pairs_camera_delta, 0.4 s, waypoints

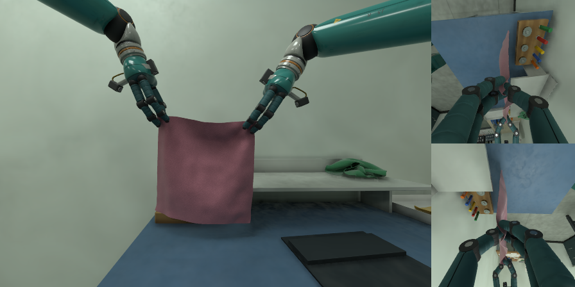R 90 -46 362, -56 83 8, 2 10 -99, 0, tips 0 -5 146, 12 1 147, -12 4 148. L -137 -63 360, 40 91 8, 9 -12 99, 0, tips 0 5 145, 12 -4 148, -12 2 146. Base. Head 0 0. Camera 1108, 0 -100 0

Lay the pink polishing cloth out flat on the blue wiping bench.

R: position x=+1 y=-6 z=+5 rotation rx=+0.2 ry=-0.1 rz=-3.6 thumb thumb_x=+0 thumb_y=+17 thumb_z=-9 index index_x=+0 index_y=-12 index_z=-6 middle middle_x=+0 middle_y=-16 middle_z=-8 | L: position x=-1 y=+10 z=+2 rotation rx=-1.1 ry=-6.3 rz=-3.0 thumb thumb_x=+0 thumb_y=-15 thumb_z=-8 index index_x=+0 index_y=+16 index_z=-8 middle middle_x=+0 middle_y=+10 middle_z=-5
